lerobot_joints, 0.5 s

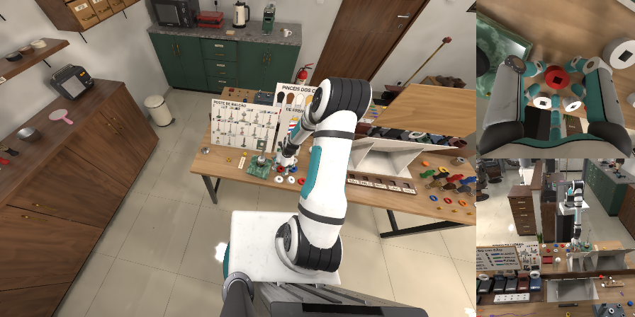R joints 8 44 115 0 21 124, 510 -59 30, 0 0 -100, -67 -75 0, 60, tips 0 -38 146, 36 -12 147, 22 31 147, -22 31 146, -36 -12 147. Torso joints 755. Base. Camera 13 189 888, 54 2 -84, 3 -100 0
{"j1.pos": 7.6, "j2.pos": 44.3, "j3.pos": 115.1, "j4.pos": 0.1, "j5.pos": 20.5, "j6.pos": 124.1, "grip.pos": 38, "thumb_x.pos": 0.0, "thumb_y.pos": -37.7, "thumb_z.pos": 146.3, "index_x.pos": 35.6, "index_y.pos": -11.7, "index_z.pos": 146.6, "middle_x.pos": 22.5, "middle_y.pos": 30.6, "middle_z.pos": 146.6, "ring_x.pos": -22.4, "ring_y.pos": 30.8, "ring_z.pos": 146.3, "little_x.pos": -35.9, "little_y.pos": -11.8, "little_z.pos": 146.6, "t1.pos": 755.0, "forward.pos": 0.0, "left.pos": 0.0, "turn_left.pos": 0.0}

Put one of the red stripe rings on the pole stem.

{"j1.pos": 7.7, "j2.pos": 46.8, "j3.pos": 114.1, "j4.pos": 0.2, "j5.pos": 18.9, "j6.pos": 124.0, "grip.pos": 36, "thumb_x.pos": 0.0, "thumb_y.pos": -34.7, "thumb_z.pos": 146.3, "index_x.pos": 32.6, "index_y.pos": -10.6, "index_z.pos": 146.5, "middle_x.pos": 20.4, "middle_y.pos": 27.7, "middle_z.pos": 146.5, "ring_x.pos": -20.4, "ring_y.pos": 28.8, "ring_z.pos": 146.3, "little_x.pos": -32.8, "little_y.pos": -10.7, "little_z.pos": 146.5, "t1.pos": 755.0, "forward.pos": 0.0, "left.pos": 0.0, "turn_left.pos": 0.0}
